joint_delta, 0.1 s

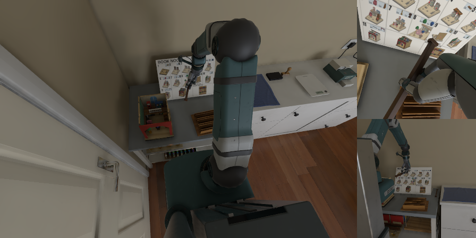R joints 4 34 97 49 26, 552 -4 1021, -52 30 -80, 69 -40 -60, 0, tips 42 49 117, 20 48 122, 5 40 64. Torso joints 718. Base. Head -10 61. Camera 5 162 1652, 48 -8 -87, -17 -99 0

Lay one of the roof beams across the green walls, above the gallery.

R469503493499411500t492510496i500495498m500500500 B500500500 E501500
